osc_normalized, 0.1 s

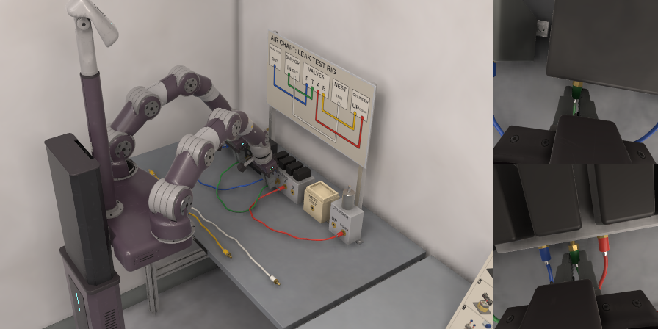R 582 36 46, 26 0 -96, 1 -100 0, 13. L 581 229 47, 25 1 -97, 0 -100 0, 13. Base. Camera -612 -1555 1438, 47 69 -55, 83 -56 0

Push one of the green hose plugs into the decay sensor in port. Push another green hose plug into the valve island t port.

[0.003, -0.001, -0.002, 0.000, 0.000, 0.000, 1.00, 0.003, -0.002, -0.002, 0.000, 0.000, 0.000, 1.00, 0.000, 0.000, 0.000]
